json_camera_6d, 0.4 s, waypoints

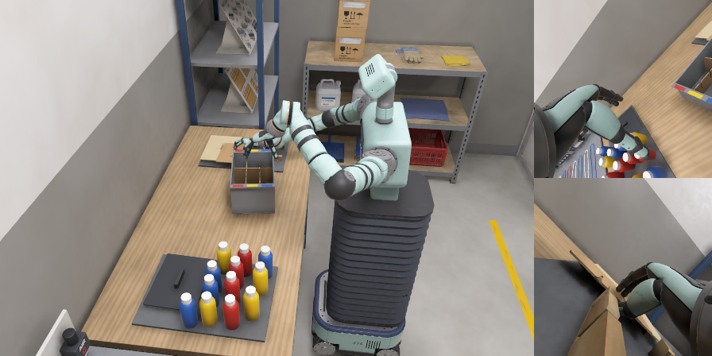R -144 -133 2310, -66 57 48, -75 -56 -36, 19, tips 13 23 104, 17 55 105, 3 55 105. L -20 -78 1585, 1 80 60, 99 7 -11, 81, tips 13 10 103, 18 -89 104, 3 -90 105. Base. Camera 1307, -1 -80 -60
{"right": {"position": [-0.144, -0.133, 2.310], "rotation": [-0.065, 0.597, -0.799, -0.748, -0.559, -0.358], "gripper": 0.019, "thumb": [0.013, 0.023, 0.104], "index": [0.017, 0.055, 0.105], "middle": [0.003, 0.055, 0.105]}, "left": {"position": [-0.020, -0.078, 1.585], "rotation": [0.132, -0.596, 0.792, 0.991, 0.071, -0.112], "gripper": 0.081, "thumb": [0.013, 0.010, 0.103], "index": [0.018, -0.089, 0.104], "middle": [0.003, -0.090, 0.105]}, "base": [0.000, 0.000, 0.000]}

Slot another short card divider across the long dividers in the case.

{"right": {"position": [-0.144, -0.133, 2.310], "rotation": [-0.066, 0.597, -0.799, -0.748, -0.560, -0.357], "gripper": 0.012, "thumb": [0.013, 0.024, 0.105], "index": [0.017, 0.047, 0.105], "middle": [0.003, 0.053, 0.105]}, "left": {"position": [-0.020, -0.079, 1.585], "rotation": [0.132, -0.598, 0.791, 0.991, 0.071, -0.112], "gripper": 0.081, "thumb": [0.013, 0.010, 0.103], "index": [0.018, -0.089, 0.104], "middle": [0.003, -0.090, 0.105]}, "base": [0.000, 0.000, 0.000]}
